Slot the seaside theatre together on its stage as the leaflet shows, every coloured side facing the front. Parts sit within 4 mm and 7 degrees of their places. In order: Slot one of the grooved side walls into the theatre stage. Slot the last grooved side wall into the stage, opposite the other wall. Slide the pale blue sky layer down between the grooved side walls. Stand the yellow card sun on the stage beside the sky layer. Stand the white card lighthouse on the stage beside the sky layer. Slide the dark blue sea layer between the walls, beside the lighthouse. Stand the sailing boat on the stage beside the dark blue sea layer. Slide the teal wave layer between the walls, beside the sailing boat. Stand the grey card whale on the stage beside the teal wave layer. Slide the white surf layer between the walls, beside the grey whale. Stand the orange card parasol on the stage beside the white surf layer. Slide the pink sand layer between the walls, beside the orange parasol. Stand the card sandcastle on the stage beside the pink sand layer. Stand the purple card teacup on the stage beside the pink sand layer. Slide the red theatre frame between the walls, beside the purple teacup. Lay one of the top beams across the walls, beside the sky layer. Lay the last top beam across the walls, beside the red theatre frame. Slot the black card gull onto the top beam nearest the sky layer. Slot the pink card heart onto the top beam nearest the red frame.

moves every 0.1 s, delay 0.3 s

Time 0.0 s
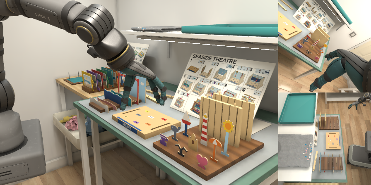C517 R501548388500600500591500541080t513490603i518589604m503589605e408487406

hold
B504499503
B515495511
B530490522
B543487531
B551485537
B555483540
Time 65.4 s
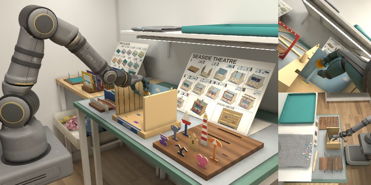C517 R501576509530586541576452545020t511525605i518558605m503557605e428499431

R499499499
R497499498
R495497496
R495497495
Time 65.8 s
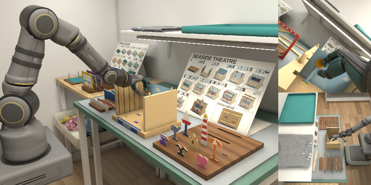C517 R501577509530586541576452545020t511525605i518558605m503557605e429500431

R497497497
hold
hold
hold
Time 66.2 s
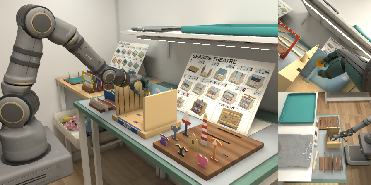C517 R500576508530586541576452544020t511525605i518558605m503557605e427499430

R507495492
R514490483
R524484471
R530481462
R534477456e496498480
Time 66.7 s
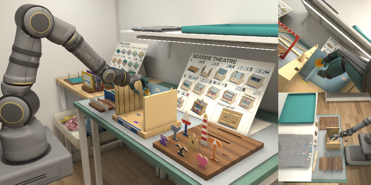C517 R501575507530586541576452545020t511525605i518558605m503557605e426499430

R535473453
R535472452
R534473452
R531480455
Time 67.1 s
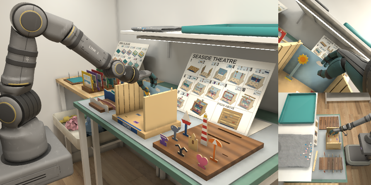C517 R510568494530586541576452545020t511525605i518558605m503557605e424498425

R528488459
R523497467
R518502474
R511503485
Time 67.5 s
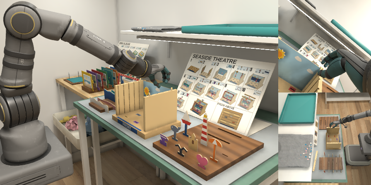C517 R522559478530586541576452544020t511525605i518558605m503557605e424498417

R505502493
hold
hold
B500499500
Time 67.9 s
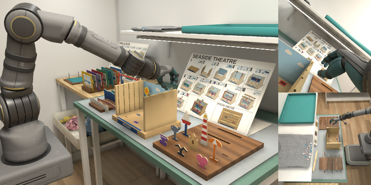C517 R527560469530586541576452544020t511525605i518558605m503557605e428500412

B503491500
B508478500
B513464500
B517454501
B518450501
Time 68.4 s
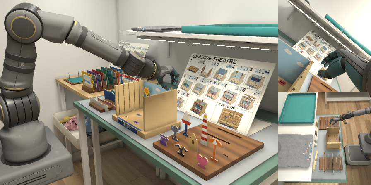C517 R528559468531586541576452545020t511525605i518558605m503557605e429500411

B517453501
B513462500
B508477500
hold
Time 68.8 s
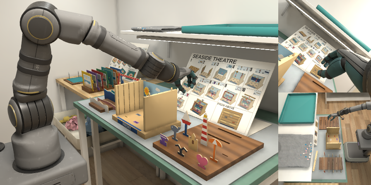C517 R544560457530586541576452545020t511525605i518558605m503557605e444500400

hold
hold
hold
hold
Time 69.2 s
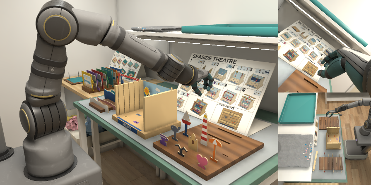C517 R554560451530586541576452545020t511525605i518558605m503557605e454500394

hold
hold
Re502503491
Re506507479
Re509511468
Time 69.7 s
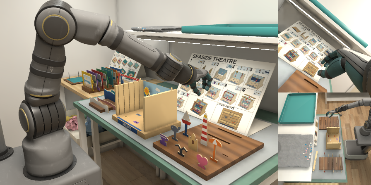C517 R553560451530586541576452545020t511525605i518558605m503557605e454500394

Re510514466
Re509515469
Re508513476
Re506510483
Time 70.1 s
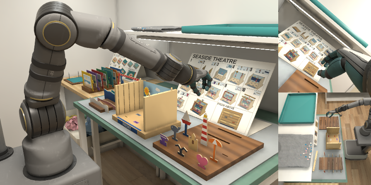C517 R553560451530586541576453545020t511525605i518558605m503557605e455502388

hold
Re503505493
hold
hold
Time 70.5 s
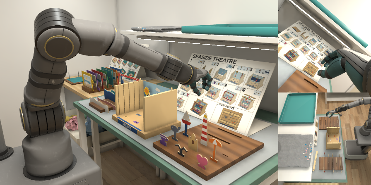C517 R553560451530586541576452545020t511525605i518558605m503557605e458506379

hold
hold
hold
hold
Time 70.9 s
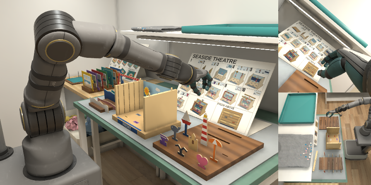C517 R553560451530586541576452545020t511525605i518558605m503557605e459507377

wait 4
R500504491498500499500t501493500i500503500m500503500
R499508481495500499500t501490500i500506500m500507500
R498517471491500498500
R498523466488500497500
R498528467488500497500
R498530472490500497500
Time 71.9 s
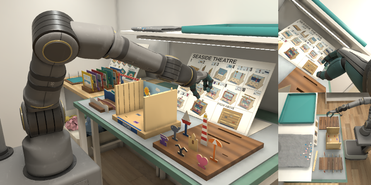C517 R553561447531587538575453546031t512518605i518561605m503561605e458508376

R498530483
R499529492497500499500
R500525499
R500519501
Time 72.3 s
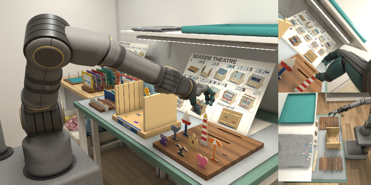C517 R552571436534590526574457552036t512515605i518563605m503564605e456509372

R500511501
R500505500
hold
hold
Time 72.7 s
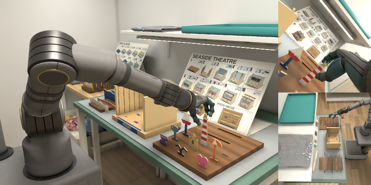C517 R552579435535590525573457553036t512515605i518563605m503564605e460517365

hold
Rt502514500i500490500m500491500
Rt503523497
Rt503524496m500492500
Rt503519495
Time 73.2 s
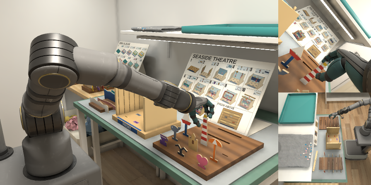C517 R551580435535590525573457553035t512515605i518563605m503564605e460518364

hold
Rt501505498
Rt500505498i500498500
Rt500507497
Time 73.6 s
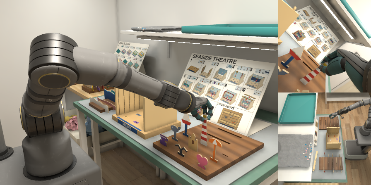C517 R551580435535590525573457553001t516541601i518554605m503555606e460518364

Rt499508496i500496499m500499499
Rt499508496i500494498
Rt499508496i500493498m500498498
Ri500492498
hold
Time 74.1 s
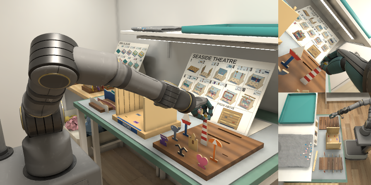C517 R551580435535590525573457553000t515544600i518555606m503555606e460518364

hold
R501499500
R501497500
R500494500
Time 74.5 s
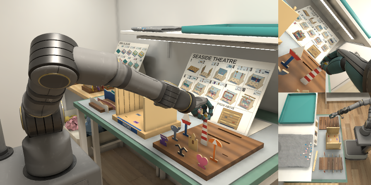C517 R551580435535590525573457553000t515545600i518554606m503555605e460518364

R500491501
R500489501
R501489500
R501492500
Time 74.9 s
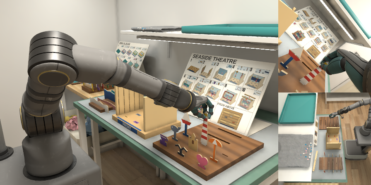C517 R551579435535590525573457553000t515545600i518554606m503555605e460517365

hold
hold
hold
hold
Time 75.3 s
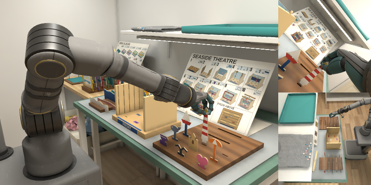C517 R552575435535590525573457553000t515545600i518554606m503555605e458514367

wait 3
Re500503497
R500499500e501506493
Re502511488
Re504519481
Re507531474
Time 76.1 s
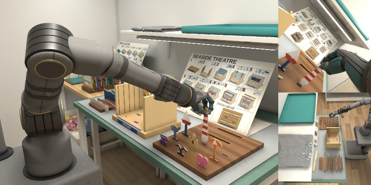C517 R552575435535590525573457553000t515545600i518554606m503555605e458513367

Re510543469
Re512553468
Re513560471
Re514565477
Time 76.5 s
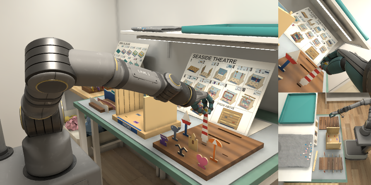C517 R551575435535590525573457553000t515545600i518554606m503555605e459519362

Re514564485
Re510547492
hold
hold
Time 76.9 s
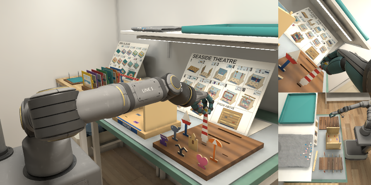C517 R551575435535590525573457553000t515545600i518554606m503556605e463539351

hold
hold
R497489503
R493478505
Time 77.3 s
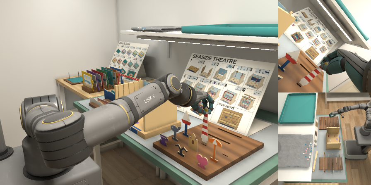C517 R551575435535590525573457553000t515545600i518554606m503556605e466551349

R484465512
R476458518
R468455525500499499500e498477506
R464454529e499476508
R461457533500499498500e501475511
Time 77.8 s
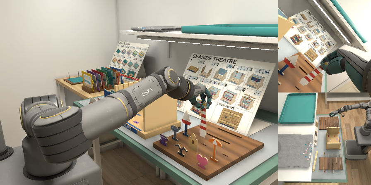C517 R549569436535590525573457553000t514545600i518554606m503556605e465548349

R460459536e503472515
R460462540e505470519
R460465543499499499500e507469524
R461470547499499498500
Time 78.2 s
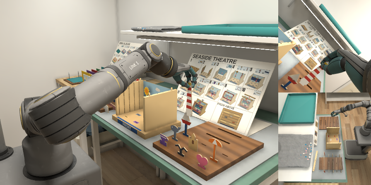C517 R537553446536590525572456553000t514545600i518554606m503556605e464539352

R463476550
R469488555500499497500
R476502557500499497500
R487522553500499496500
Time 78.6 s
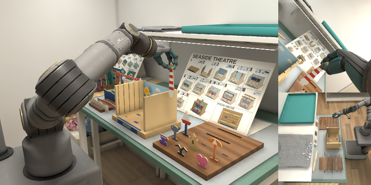C517 R523541461537590524571456554000t514545600i518554606m503556605e467528360

R498539545500499496500
R507552532500499497500
R512558520500499497500e515500525
R512557510500499498500
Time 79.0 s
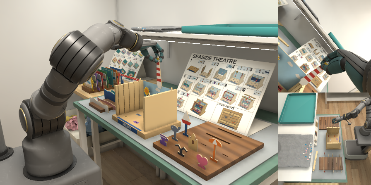C517 R515540480540588524569454555000t514545600i518554606m503556605e469516374

R509552505500499498500
R506543502
R503534501
R502525500
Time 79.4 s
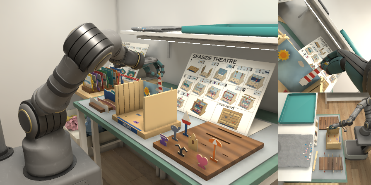C517 R518558489544587524567451556000t514545600i518554606m503556605e474514384

R501519499
R501514499
R500512500
hold
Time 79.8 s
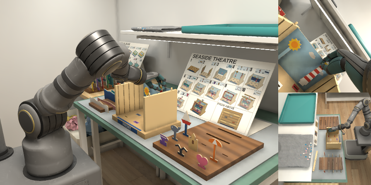C517 R519571490544586524566450556000t514545600i518554606m503556605e479518387

R500504500
hold
hold
hold
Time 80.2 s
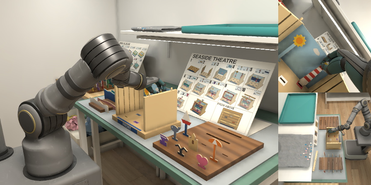C517 R519576490544586524566450556000t514545600i518554606m503556605e481520388

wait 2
R502499500
R503499499
R504500498
R503501499
R501502500
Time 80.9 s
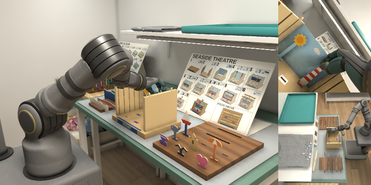C517 R519576489544586524566450556000t514545600i518554606m503556605e481520388

R500502501
R499502501t500499500i499498499m500498500
R499502501t500498500m500497501
R499502500501500500500t500498501i498496499
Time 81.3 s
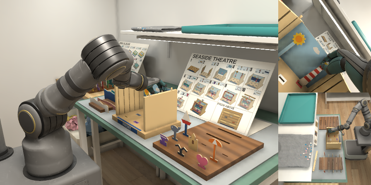C517 R520577489544586524566450556000t514545600i518554606m503556605e481520388

R501503499502501500500t500499500i498495498m501496501
R502504497503501501500t501501500i499494499m501496500
R504505496504501502500t501504499m501497499
R504506496504501502500
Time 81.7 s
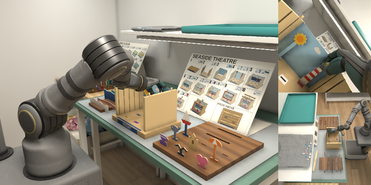C517 R520577489544586524566450556000t514543600i517554605m503554606e481521388

R504505497503501502500
R502504498502500501500t500502499i502503501m499503499
Rt500501499m498505499
R501501500t500501498i501503500m497506498
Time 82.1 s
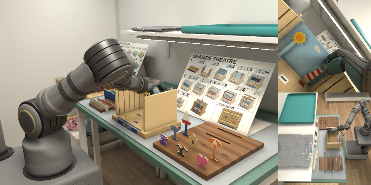C517 R520579488543586527568449553000t514543601i516551605m504552606e482523386

Rm499503499
Rt500499500m501499500
Rm502497502
R500500500m503494502
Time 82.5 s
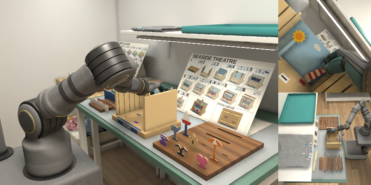C517 R521580488543586529568449552000t515545600i518554606m502556605e483524386

Rm501497502
Rm499500500
Rm499502499
R499501499499501501500
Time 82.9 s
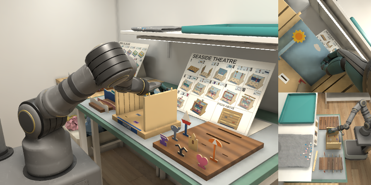C517 R521580488543586529568449552000t514544599i518554605m504554606e483524386

R496505498497505504500
R493509498495509507500
R491512497494513510500
R490513496493515511500
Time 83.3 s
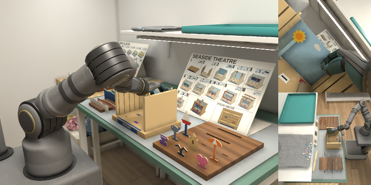C517 R521580488542586529568449552000t514544599i518554605m504554605e483524386

R489514496492515511500
R489514496491515511500
R489515496491515511500
R489514496492515511500
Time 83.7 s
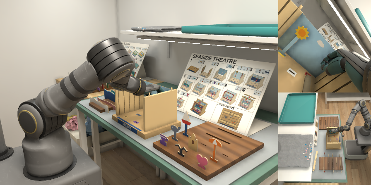C517 R518584487536591518580459545000t514544599i518554605m504554605e483522391

R489514496492514511500
R490512496493513510500
R492510497494510508500
R495507498496507506500
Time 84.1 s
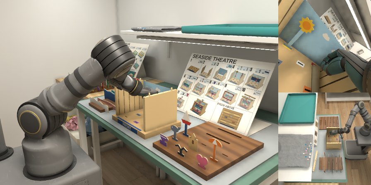C517 R513589485526597503591475533000t514544599i518554605m504554605e484521399

R498503498498504503500
R499501499
hold
hold
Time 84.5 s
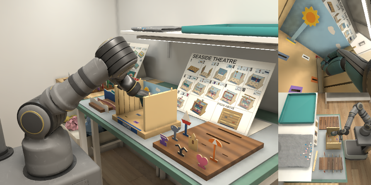C517 R510593483515599493597487521000t514544599i518554605m504554605e486523405

hold
Rt501501500i500502501
Rt515505499i501513502m499509503
Rt530515491i503540495m499529504
Rt534525480i504553485m500553495
Rt523532470i503547478m500561481
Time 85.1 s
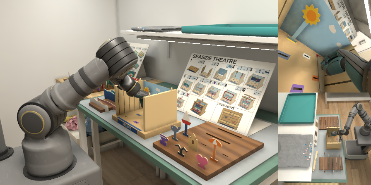C517 R509594483514599492597488520000t515544599i518554605m504554605e486523406

Rt506531469i502527482m501545477
Rt497520480i501512490
Rt497510489i500503498m500507493
Rt498499502i501499501m500493505
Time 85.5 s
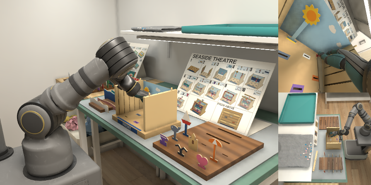C517 R509594483514599492597488520026t552566583i521606595m503605604e486523406

Rt496491510i501490508m501446516
Rt488486515i502485511m501413491
Rt481485512i502481512m501424456
Rt483490507m500461452
